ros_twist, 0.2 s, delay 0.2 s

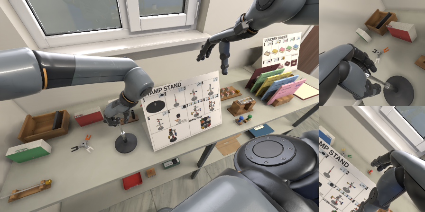R 421 -436 377, 0 0 -100, 100 0 0, 96, tips 17 -13 122, 29 106 124, 6 107 125, -18 107 121. L 499 -66 179, -1 0 -100, -40 -92 1, 26, tips 17 -26 124, 25 -68 124, 6 -68 125, -13 -41 67. Base. Camera 121 -40 620, 61 -34 -72, -49 -87 0

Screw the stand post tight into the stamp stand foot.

right_twist: {linear: {x: 0.000, y: 0.000, z: 0.000}, angular: {x: 0.00, y: 0.00, z: 0.00}}
right_gripper: {position: 0.096}
right_thumb: {thumb_x: 0.000, thumb_y: 0.000, thumb_z: 0.000}
right_index: {index_x: 0.000, index_y: 0.000, index_z: 0.000}
right_middle: {middle_x: 0.000, middle_y: 0.000, middle_z: 0.000}
right_ring: {ring_x: 0.000, ring_y: 0.000, ring_z: 0.000}
left_twist: {linear: {x: 0.006, y: 0.003, z: 0.000}, angular: {x: -0.01, y: 0.00, z: 1.71}}
left_gripper: {position: 0.026}
left_thumb: {thumb_x: 0.000, thumb_y: 0.000, thumb_z: 0.000}
left_index: {index_x: 0.000, index_y: 0.000, index_z: 0.000}
left_middle: {middle_x: 0.000, middle_y: 0.000, middle_z: 0.000}
left_ring: {ring_x: 0.000, ring_y: 0.000, ring_z: 0.000}
cmd_vel: {linear: {x: 0.000, y: 0.000}, angular: {z: 0.00}}
